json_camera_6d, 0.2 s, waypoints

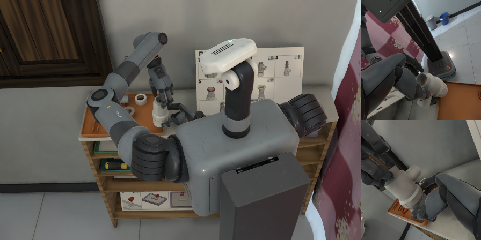R -68 -9 1689, -95 29 12, -15 -74 65, 51, tips 16 12 124, 27 80 125, 6 79 125, -14 42 57. L -77 -81 1607, 1 65 76, -58 -61 54, 51, tips 17 -13 124, 27 -80 125, 6 -80 125, -13 -40 67. Base. Camera 1325, -6 -65 -75
{"right": {"position": [-0.068, -0.009, 1.689], "rotation": [-0.282, -0.602, -0.747, -0.148, -0.742, 0.654], "gripper": 0.051, "thumb": [0.016, 0.012, 0.124], "index": [0.027, 0.080, 0.125], "middle": [0.006, 0.079, 0.125], "ring": [-0.014, 0.042, 0.057]}, "left": {"position": [-0.077, -0.081, 1.607], "rotation": [-0.811, 0.448, -0.376, -0.585, -0.609, 0.536], "gripper": 0.051, "thumb": [0.017, -0.013, 0.124], "index": [0.027, -0.080, 0.125], "middle": [0.006, -0.080, 0.125], "ring": [-0.013, -0.040, 0.067]}, "base": [0.000, 0.000, 0.000]}

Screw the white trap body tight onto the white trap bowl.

{"right": {"position": [-0.067, -0.010, 1.689], "rotation": [-0.306, -0.590, -0.747, -0.148, -0.746, 0.649], "gripper": 0.036, "thumb": [0.020, 0.050, 0.115], "index": [0.025, 0.061, 0.122], "middle": [0.006, 0.061, 0.119], "ring": [-0.013, 0.042, 0.057]}, "left": {"position": [-0.079, -0.080, 1.607], "rotation": [-0.511, 0.657, -0.555, -0.860, -0.376, 0.346], "gripper": 0.051, "thumb": [0.017, -0.013, 0.124], "index": [0.026, -0.080, 0.125], "middle": [0.006, -0.080, 0.125], "ring": [-0.013, -0.040, 0.067]}, "base": [0.000, 0.000, 0.000]}
